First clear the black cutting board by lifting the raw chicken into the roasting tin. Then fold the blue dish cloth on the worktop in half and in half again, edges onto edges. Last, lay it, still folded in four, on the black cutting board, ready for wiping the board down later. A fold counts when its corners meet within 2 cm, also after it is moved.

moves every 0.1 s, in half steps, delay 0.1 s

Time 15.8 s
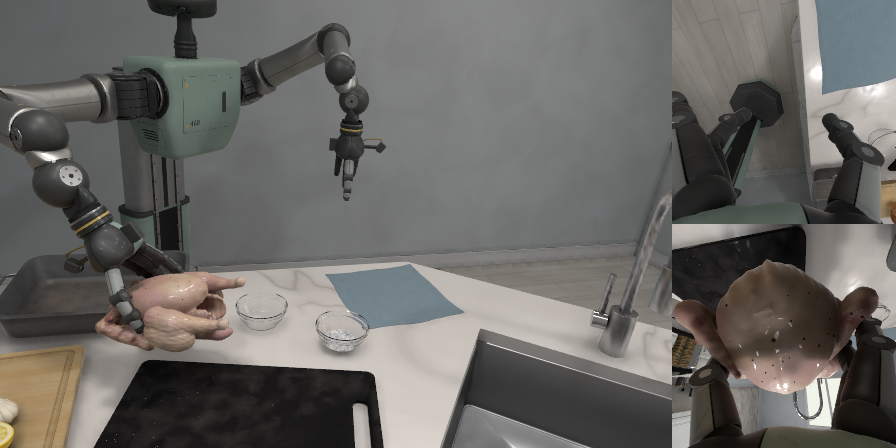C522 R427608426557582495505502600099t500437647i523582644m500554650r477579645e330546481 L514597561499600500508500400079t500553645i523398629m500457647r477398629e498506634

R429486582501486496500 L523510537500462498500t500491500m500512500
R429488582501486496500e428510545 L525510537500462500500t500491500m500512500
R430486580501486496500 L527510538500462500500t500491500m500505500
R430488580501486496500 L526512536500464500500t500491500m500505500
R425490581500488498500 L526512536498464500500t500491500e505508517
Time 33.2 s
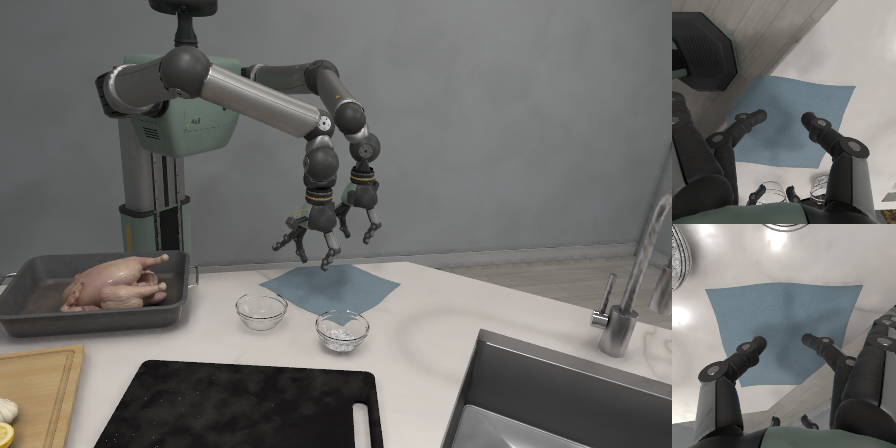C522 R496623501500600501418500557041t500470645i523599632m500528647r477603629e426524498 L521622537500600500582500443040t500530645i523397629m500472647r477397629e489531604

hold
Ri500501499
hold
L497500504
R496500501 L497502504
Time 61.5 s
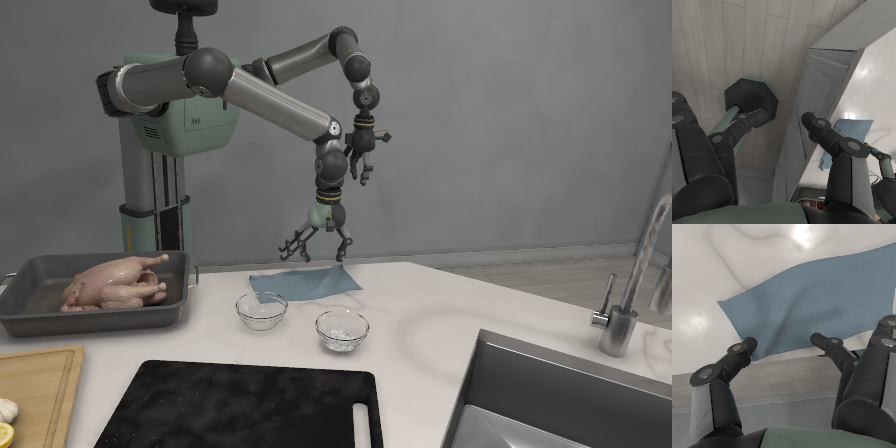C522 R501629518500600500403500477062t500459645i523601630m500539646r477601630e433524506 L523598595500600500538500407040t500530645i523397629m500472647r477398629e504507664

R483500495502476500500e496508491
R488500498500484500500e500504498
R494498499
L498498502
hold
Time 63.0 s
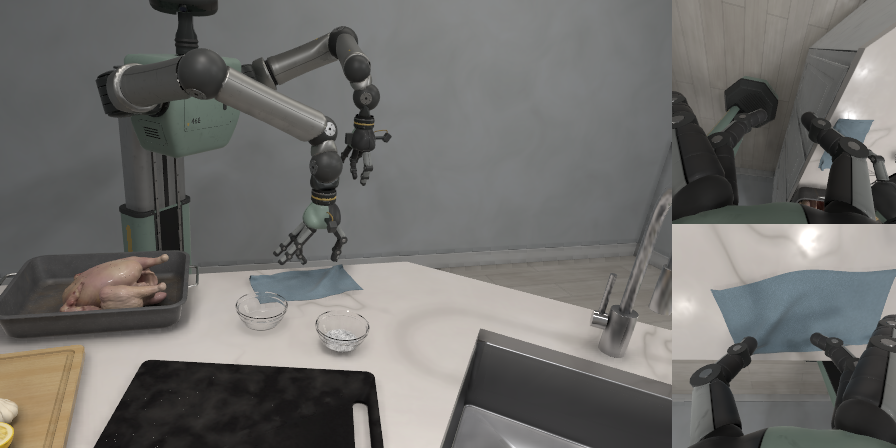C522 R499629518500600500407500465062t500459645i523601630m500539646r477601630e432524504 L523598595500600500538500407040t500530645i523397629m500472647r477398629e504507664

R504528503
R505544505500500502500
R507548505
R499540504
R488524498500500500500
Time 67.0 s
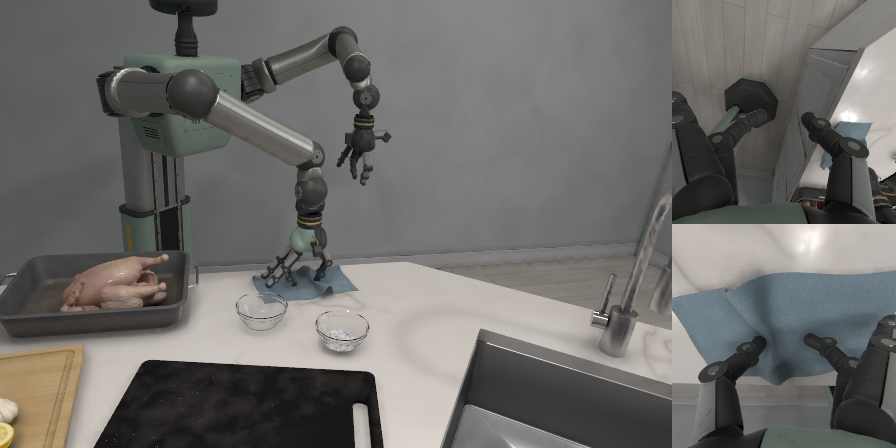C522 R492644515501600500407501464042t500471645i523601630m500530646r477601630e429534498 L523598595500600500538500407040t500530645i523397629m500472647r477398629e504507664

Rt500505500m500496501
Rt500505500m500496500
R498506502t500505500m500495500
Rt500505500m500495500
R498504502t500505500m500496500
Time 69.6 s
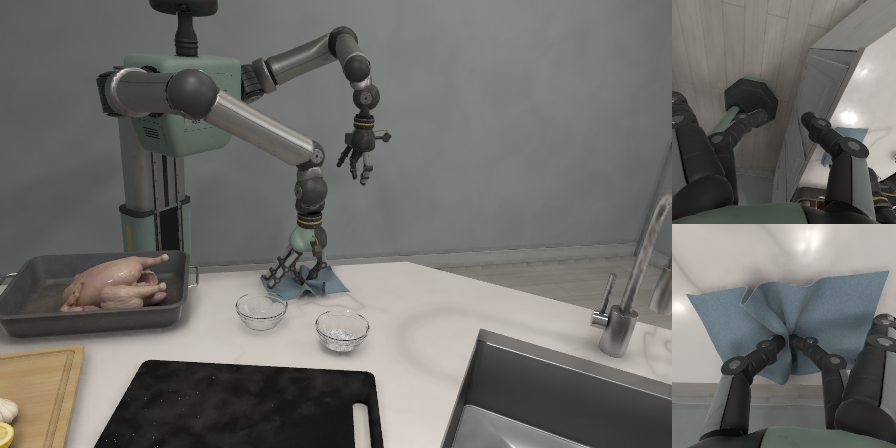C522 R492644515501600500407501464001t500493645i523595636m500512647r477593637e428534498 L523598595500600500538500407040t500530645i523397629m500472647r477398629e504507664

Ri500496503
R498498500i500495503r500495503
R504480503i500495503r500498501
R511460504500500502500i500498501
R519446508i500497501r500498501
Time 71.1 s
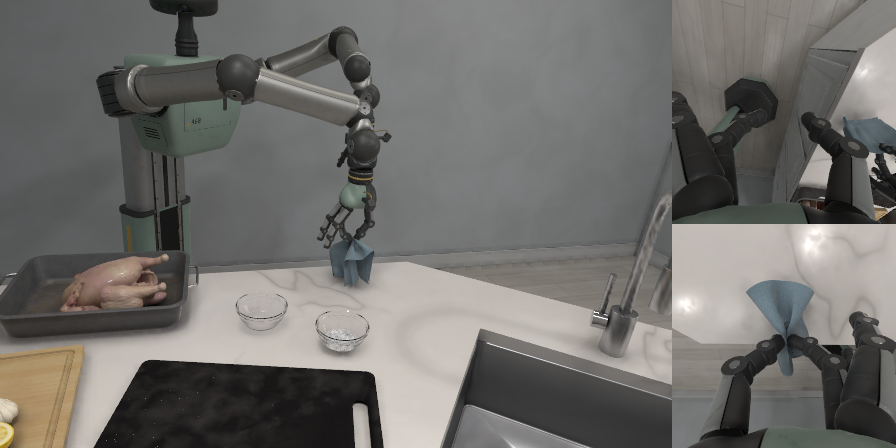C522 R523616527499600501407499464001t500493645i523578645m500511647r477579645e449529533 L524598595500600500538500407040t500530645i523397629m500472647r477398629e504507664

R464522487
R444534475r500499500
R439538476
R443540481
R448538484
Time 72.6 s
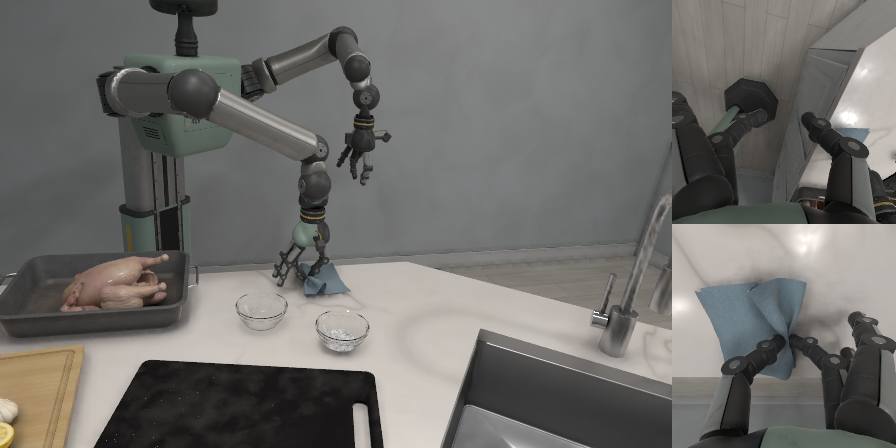C522 R492641515499600500407500464001t500493645i523578645m500511647r477577645e428534497 L523598595500600500538500407040t500530645i523397629m500472647r477398629e504507664

R498498500
hold
hold
R507480505
R517458507
R526444511
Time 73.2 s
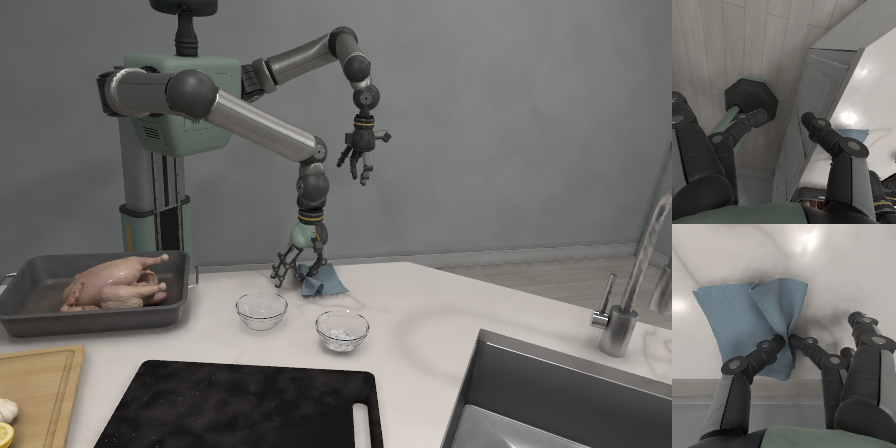C522 R493639516500600500407500464001t500493645i523578645m500511647r477577645e429532499 L523598595500600500538500407040t500530645i523397629m500472647r477398629e504507664

R530436514
R535430517
R538428515
R540430516
R540434516
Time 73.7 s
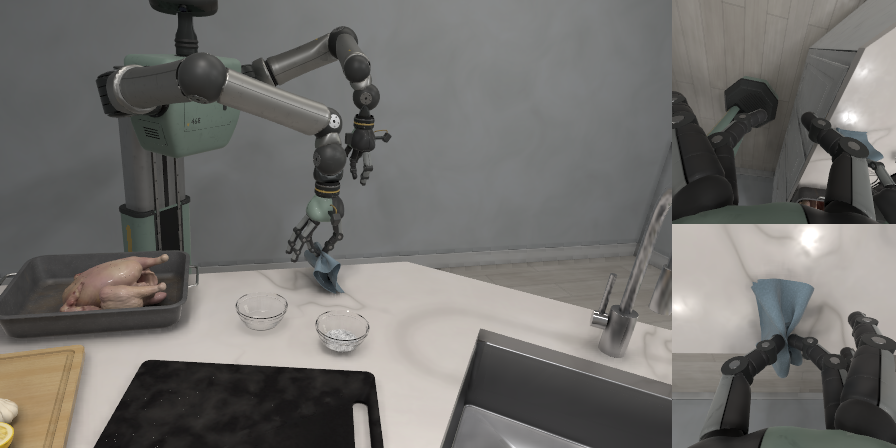C522 R503621519500600500407500464001t500493645i523578645m500511647r477577645e434524507 L523598595500600500538500407040t500530645i523397629m500472647r477398629e504507664

R532444514
R520460510
R509480506
hold
hold
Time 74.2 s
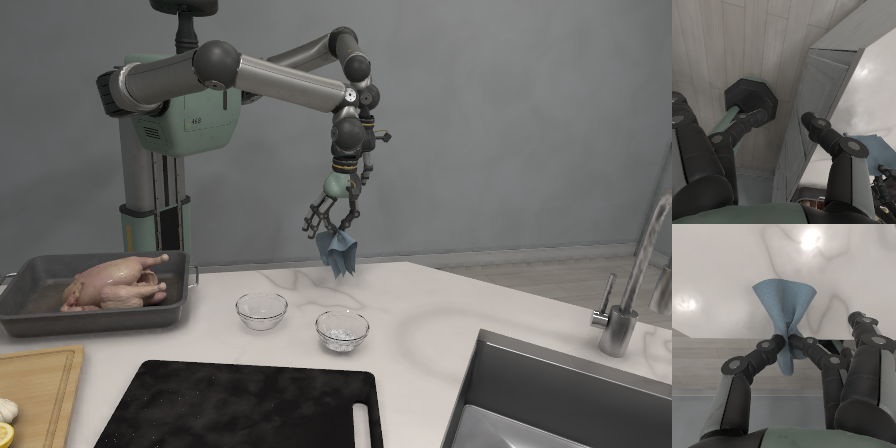C522 R510610522499600500407499464001t500493645i523578645m500511647r477577645e438520514 L524598595500600500538500407040t500530645i523397629m500472647r477398629e504507664

hold
R496498499
hold
hold
hold
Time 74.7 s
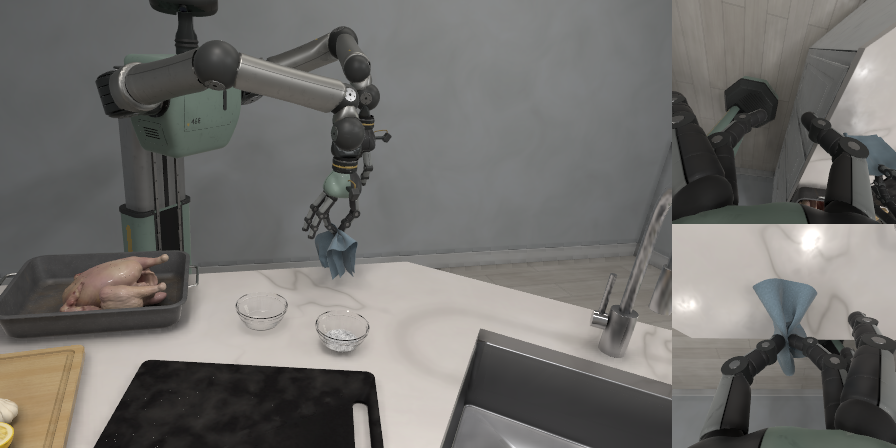C522 R510610522499600500407500464001t500493645i523578645m500511647r477577645e437520513 L523598595500600500538500407040t500530645i523397629m500472647r477398629e504507664

hold
hold
hold
hold
hold
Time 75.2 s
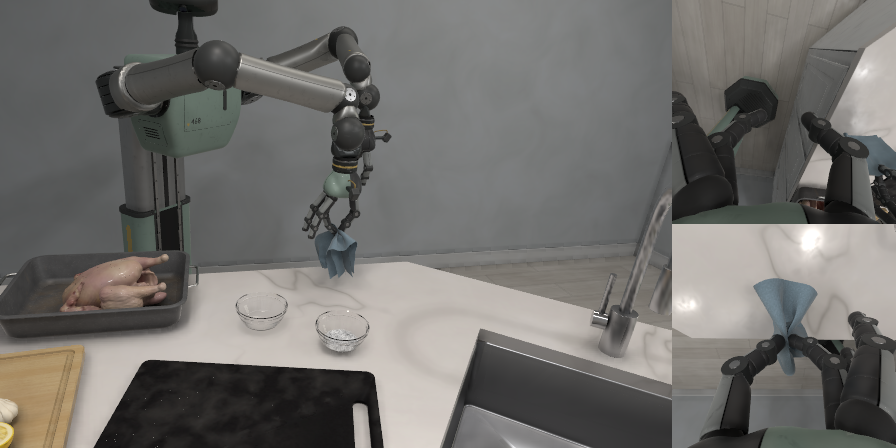C522 R510610522499600500407500464001t500493645i523578645m500511647r477577645e437520513 L523598595500600500538500407040t500530645i523397629m500472647r477398629e504507664

hold
R515502507500500498500
R538506513501500494500
R559510522502500492500
R570512526503500493500
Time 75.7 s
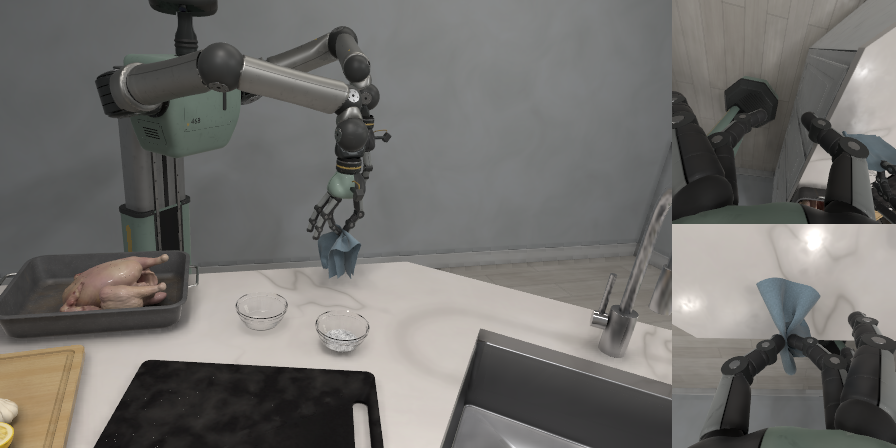C522 R515611524502600501407502465001t500493645i523578645m500511647r477577645e442523520 L523598595500600500538500407040t500530645i523397629m500472647r477398629e504507664

R570518526503500493500
R557524521
R515532505498500500500
R475538493497500506500
R451540480497500507500
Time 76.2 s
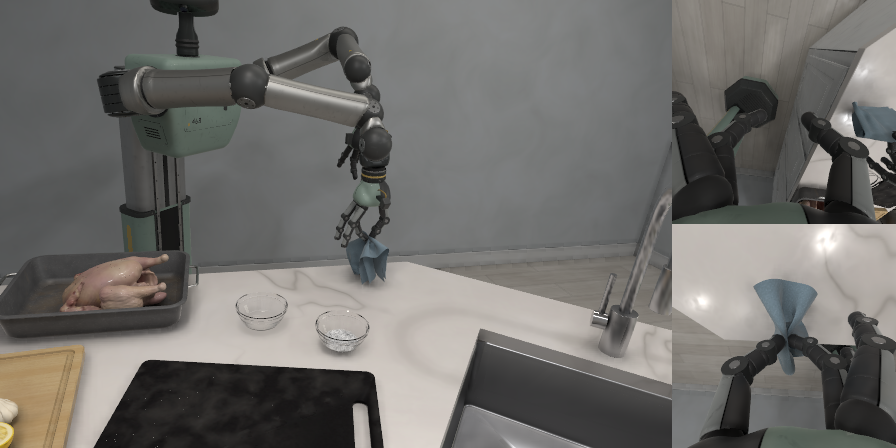C522 R529619528504600502407504464001t500493645i523578645m500511647r477577645e450533533 L524598595500600500538500407040t500530645i523397629m500472647r477398629e504507664

R445536477497500506500
R443532479
R443524481500500502500
R443520481e470490445
R445520481e469494449
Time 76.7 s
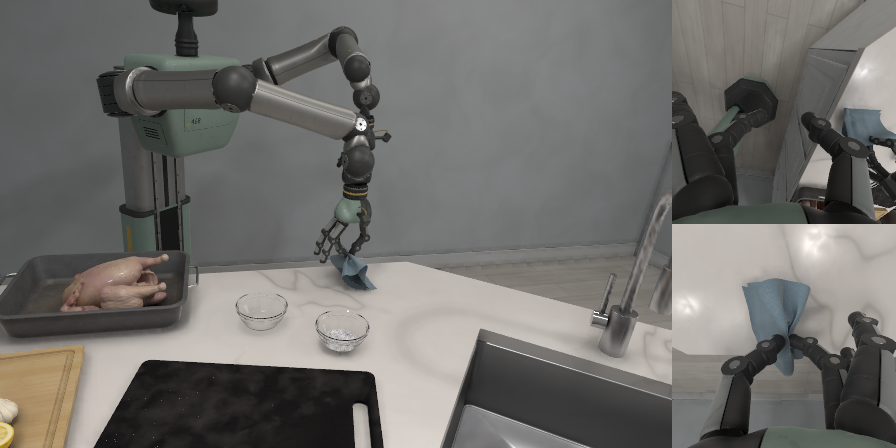C522 R515628523500600500407500464001t500493645i523578645m500511647r477577645e442531516 L523598595500600500538500407040t500530645i523397629m500472647r477398629e504507664

R445520481
R445522481
R447520482
R448520482
R450518482
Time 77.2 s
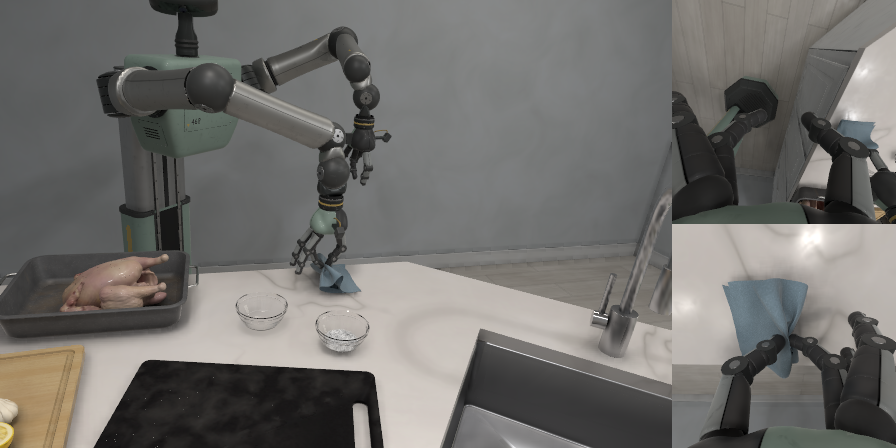C522 R501634517500600500407500464001t500493645i523578645m500511647r477577645e433532503 L523598595500600500538500407040t500530645i523397629m500472647r477398629e504507664

R452520483
R454520485
R452520485
R456518483
R464514487
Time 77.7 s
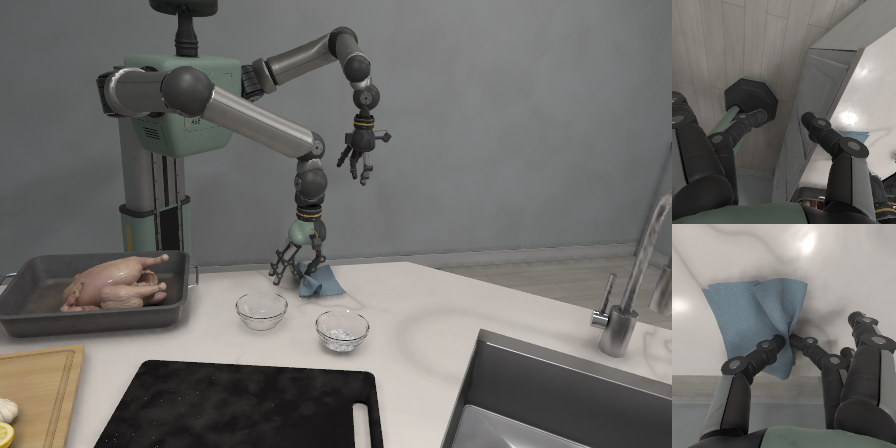C522 R488640513500600500407500464001t500493645i523578645m500511647r477577645e424533494 L523598595500600500538500407040t500530645i523397629m500472647r477398629e504507664

R479508494
hold
R498498502
hold
R500494502
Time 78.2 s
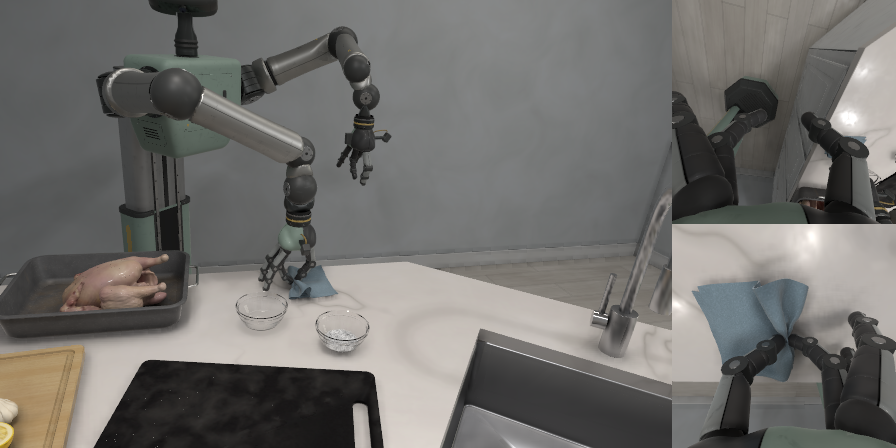C522 R485641511500600500407500464001t500493645i523578645m500511647r477577645e422534492 L523598595500600500538500407040t500530645i523397629m500472647r477398629e504507664

R507478503
R517458507
R526442513
R533434517
R542430516
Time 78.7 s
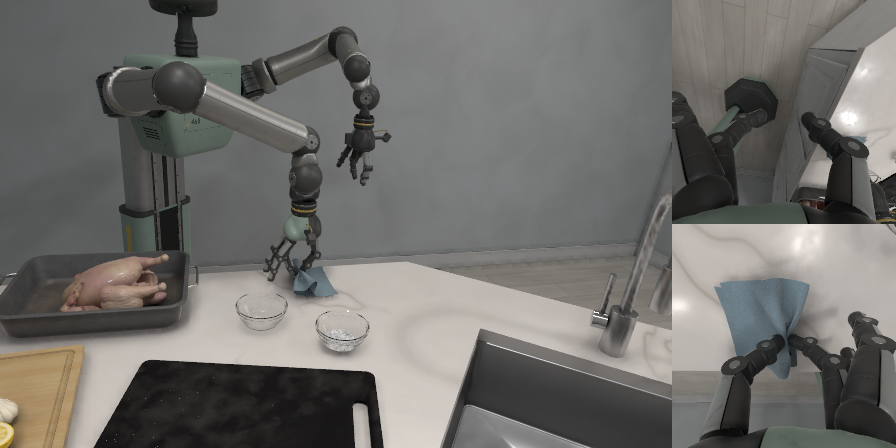C522 R490632513500600500407500464001t500493645i523578645m500511647r477577645e425528496 L523598595500600500538500407040t500530645i523397629m500472647r477398629e504507664

R547424519
R550420516
R550416506500502500500
R533424476500504500500
R515432444500508500500
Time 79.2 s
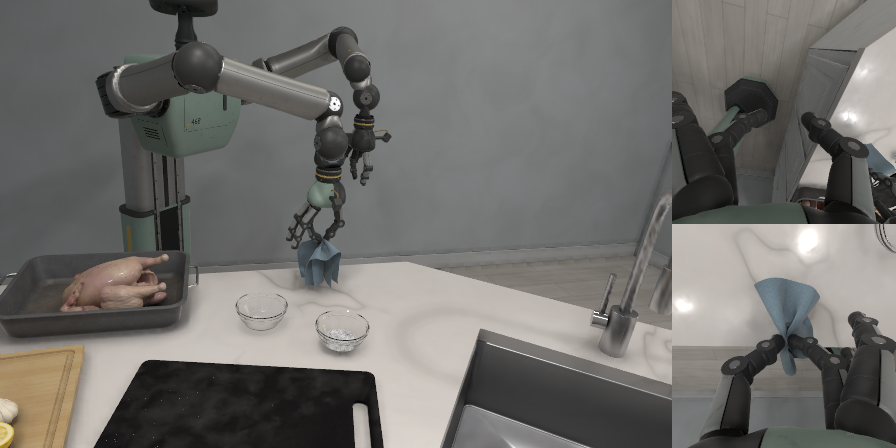C522 R503611516500600500406500465001t500493645i523578645m500511647r477577645e431519506 L524598595500600500538500407040t500530645i523397629m500472647r477398629e504507664

R495448420500510500500
R483462409500510500500
R479470406498508498500
R479470406498510498500e489488494
R479474406499510496500e491494492
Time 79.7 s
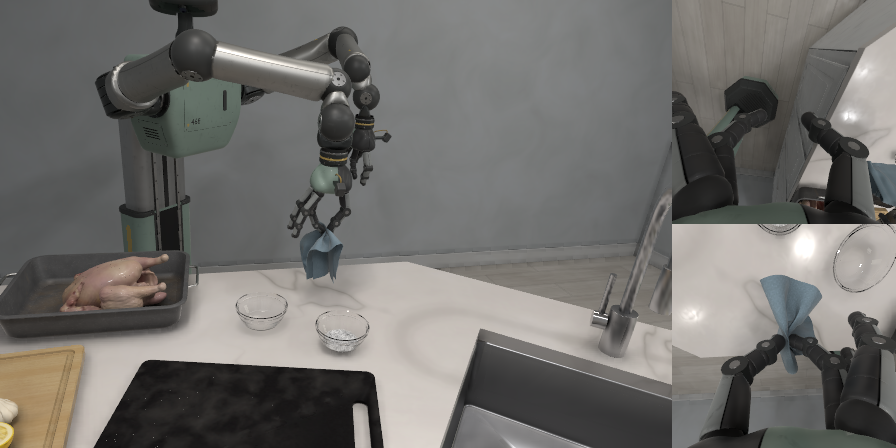C522 R501599493500600500404500473001t500493645i523578645m500511647r477577645e427514504 L523598595500600500538500407040t500530645i523397629m500472647r477398629e504507664

R479478408497508493500
R477484406498510491500
R481488411498510489500
R479494410496508487500
R478498412497508485500
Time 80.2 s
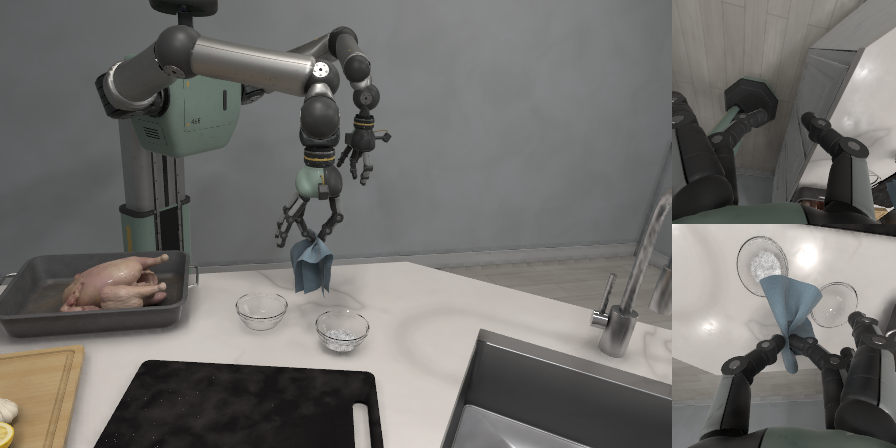C522 R497594467507600499402507482001t500493645i523578645m500511647r477577645e421515497 L523598595500600500538500407040t500530645i523397629m500472647r477398629e504507664

R478502414495508483500
R477506416496508481500
R478508414496508481500e466532465
R480508413496508479500e470536468
R481508417496508479500
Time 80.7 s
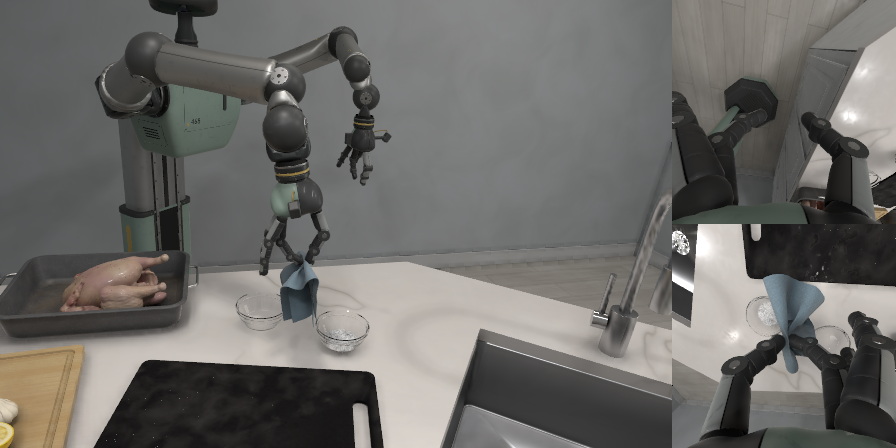C522 R492596443524597494403523489001t500493645i523578645m500511647r477577645e409521487 L523598595500600500538500407040t500530645i523397629m500472647r477398629e504507664

R479508417494508480500
R479508419494508480500
R479508417496508479500
R481514417496508479500
R482528423496506481500
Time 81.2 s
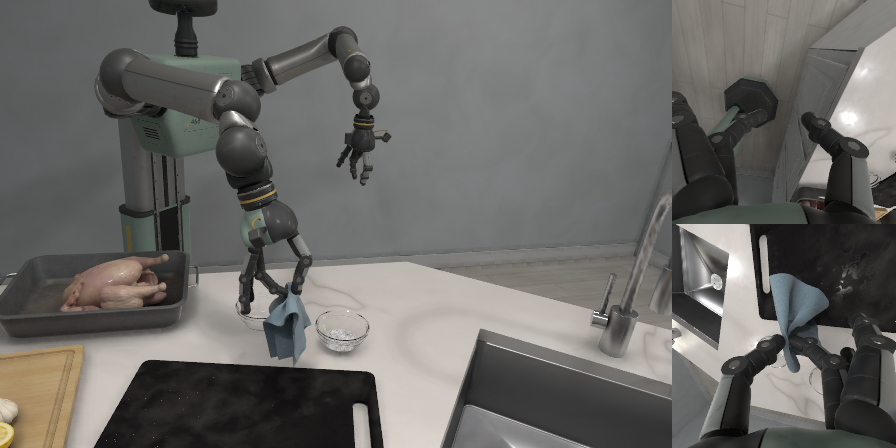C522 R487599419541591488409540495001t500493645i523578645m500511647r477577645e403529481 L523598594500600500538500407040t500530645i523397629m500472647r477398629e504507664

R485550450496504487500
R488570477
R480568496500502502500
R467556504500502508500
R454546505500500510500
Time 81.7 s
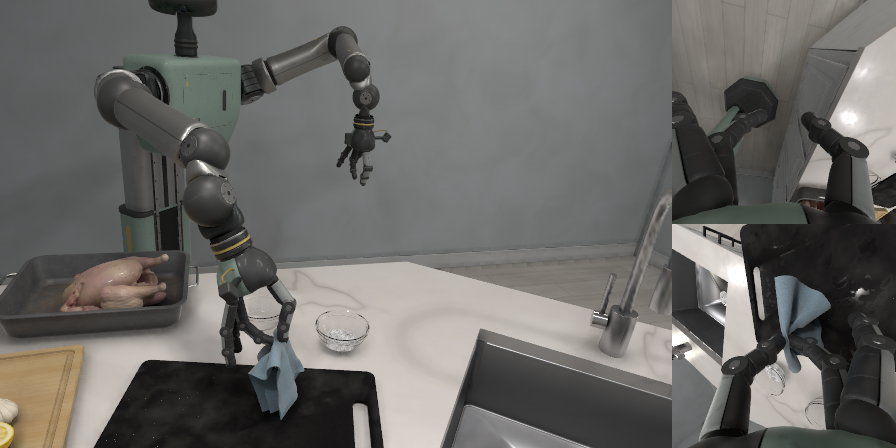C522 R483614408545588486411545497001t500493645i523578645m500511647r477577645e401539479 L523598594500600500538500407040t500530645i523397629m500472647r477398629e504507664

R448542504502500513500
R444534504506500513500
R444526506508500512500
R442520505510500510500
R440520503510498510500
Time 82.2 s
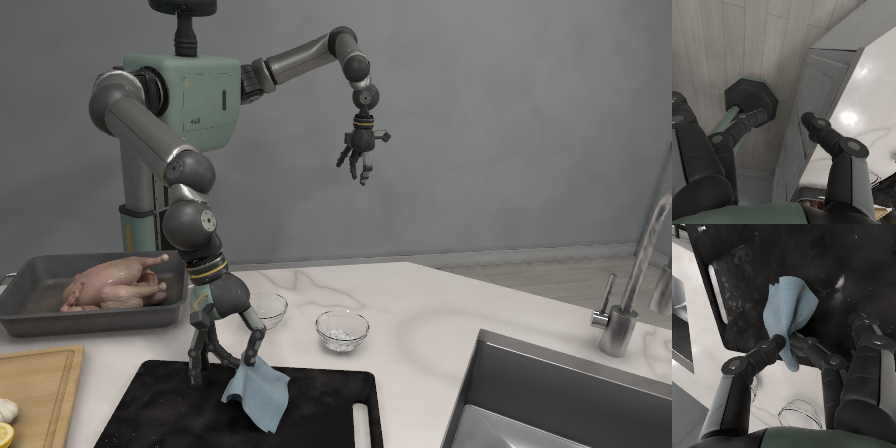C522 R468625408535593490406535498001t500493645i523578645m500511647r477577645e398542478 L523598594500600500538500407040t500530645i523397629m500472647r477398629e504507664

R440520503510498512500
R440520505510500514500
R444518506506500511500
R444518506506498513500
R444518504504498513500
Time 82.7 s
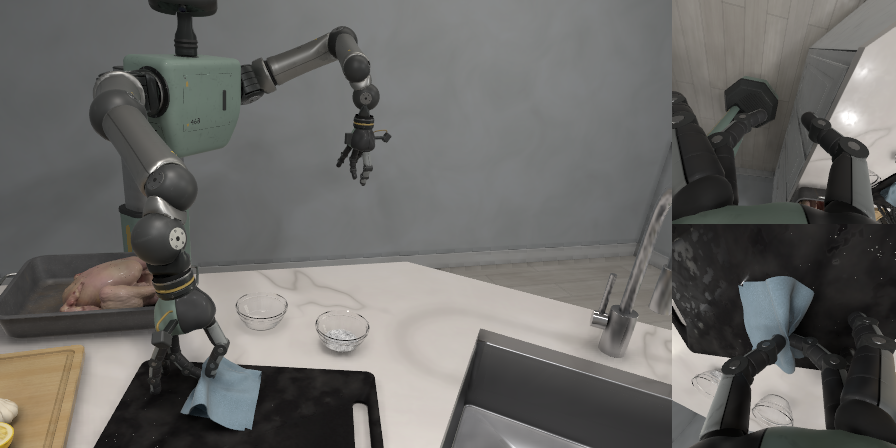C522 R454631408526597498403526500001t500493645i523578645m500511647r477577645e398544478 L523598594500600500538500407040t500530645i523397629m500472647r477398629e504507664

R450518505502500513500e513524505
R450518507501502515500e513522507
R452518507501500515500e509516506
R454516505499500514500e504510501
R460514507500500512500e504508501
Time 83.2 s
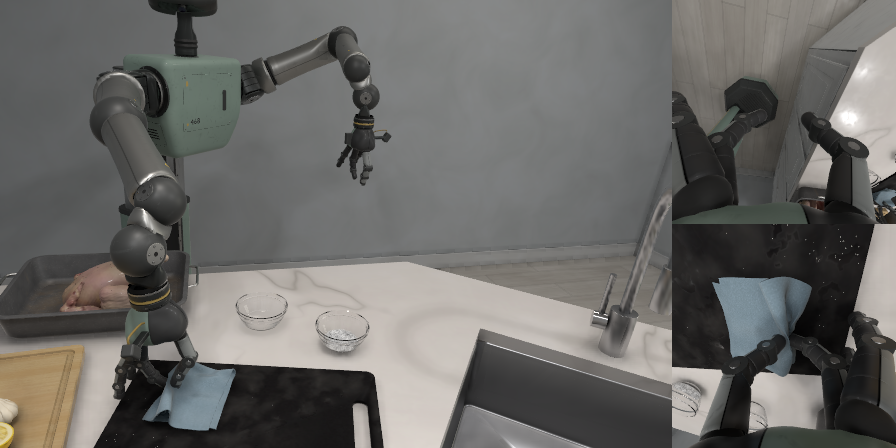C522 R439637408512599501401512500001t500493645i523578645m500511647r477577645e398547478 L523598594500600500538500407040t500530645i523397629m500472647r477398629e504507664

R477504506e505508505
Re509510506
R497498506
hold
hold
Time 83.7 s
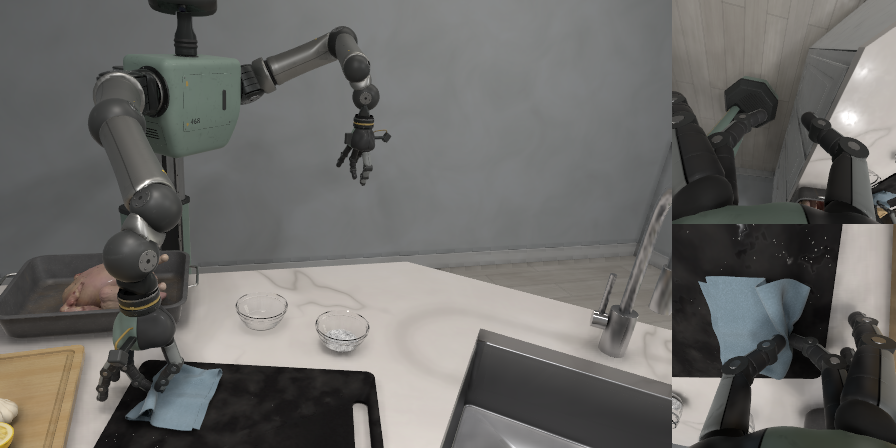C522 R435639408508600501400508500001t500493645i523578645m500512647r477577645e398548478 L523598594500600500538500407040t500530645i523397629m500472647r477398629e504507664

hold
R498496508
R498494510
hold
hold
hold
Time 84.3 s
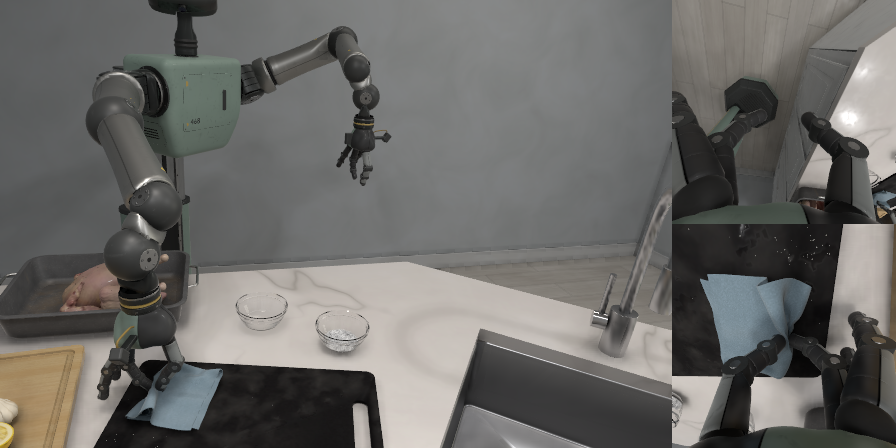C522 R435639409508600501400508500001t500493645i523578645m500512647r477577645e397547477 L523598594500600500538500407040t500530645i523397629m500472647r477398629e504507664

R495496505500500502500t500513494i500501500m500479490r500501500
R493496507499500504500t500503497i500509496m500489494r500509496e517512507
R491494506499500506500t500488499i500517491m500505498r500514492e522516510
R489492506499500506500t500480500i500515491m500514499r500521487e522516510
R487492506499500506500t500479500i500513491m500516500r500518487e517510507
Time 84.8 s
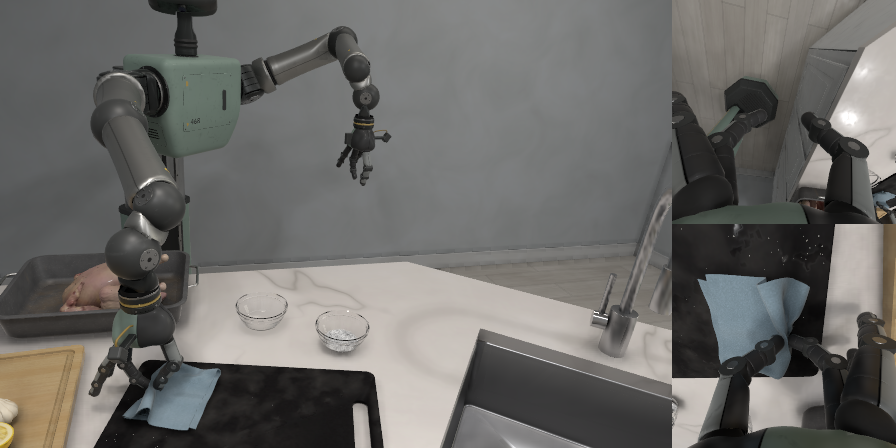C522 R434638409505600500400505500010t500486644i523592638m500514645r477590639e400549478 L523598594500600500538500407040t500530645i523397629m500472647r477398629e504507664

R485492505499500506500t500485500e513506505
R483494505500500508500t500493500i500506495m500505501e517506507
R482494507500500508500i500506495r500504496e515506507
R482494507499500506500i500505496r500504496e509508504
R483494505499500506500i500503497e509506504
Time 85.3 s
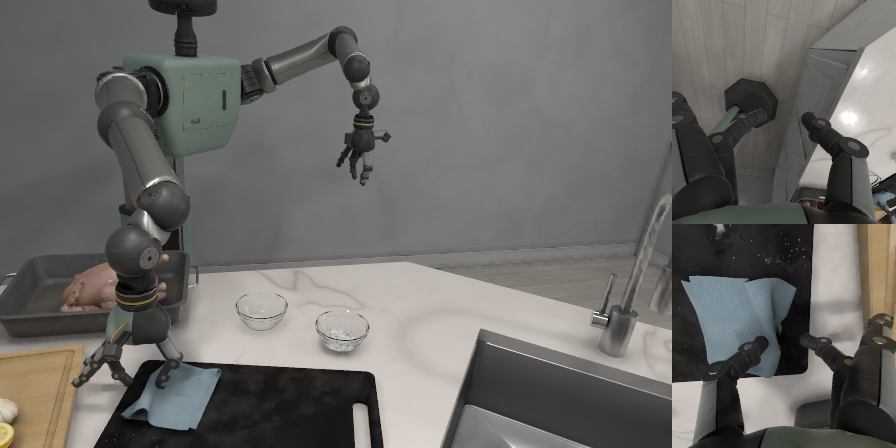C522 R430637409498600500400498500036t500472645i523596635m500526647r477598633e402549479 L523598594500600500538500407040t500530645i523397629m500472647r477398629e504507664

R482494507501500506500i500504497e509504504
R482494507501500506500i500505496e505502505
R482494507r500504496e500500500
R483492505e494496497
R487486506i500501499e494492497
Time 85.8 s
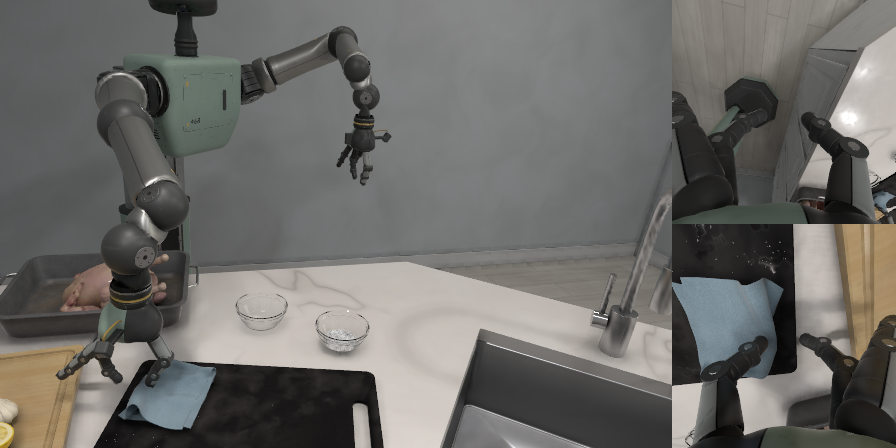C522 R425636408494600501400494500036t500472645i523601630m500526647r477598633e401548479 L523598594500600500538500407040t500530645i523397629m500472647r477398629e504507664

R491478506e496488497
R497464507498500498500r500504496e494484497
R503450507499500496500i500502498e494474499
R511438506499500494500e496464501
R517434507497500493500r500506494e498466502
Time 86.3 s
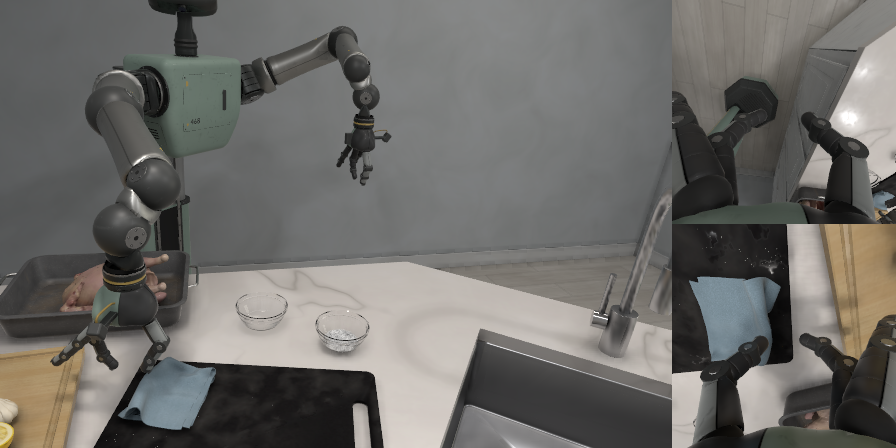C522 R426626408497600500400497500036t500472645i523601631m500526647r477598633e397540477 L523598594500600500538500407040t500530645i523397629m500472647r477398629e504507664

R535436507493500493500e505470505
R553448508491500492500
R553464508491500494500r500504496
R544474506493500497500
R523488507496500497500
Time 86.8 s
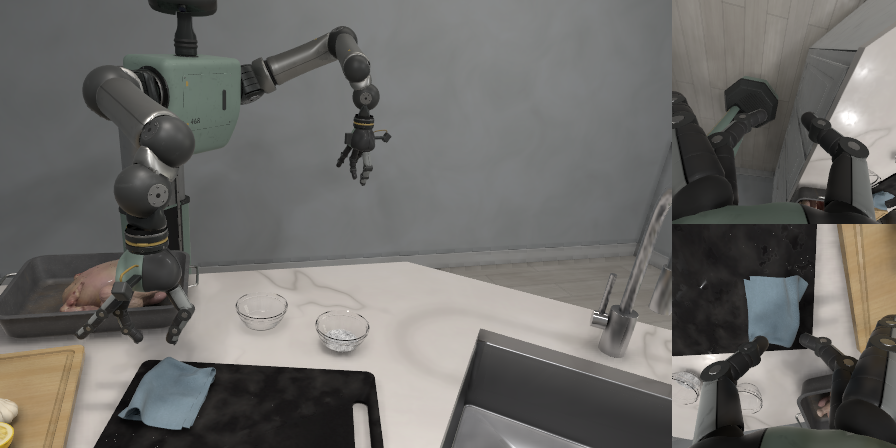C522 R438614409503600493400503500036t500472645i523601631m500526647r477599633e398533479 L523598594500600500538500407040t500530645i523397629m500472647r477398629e504507664

R505496505
hold
Rr500504496
hold
hold
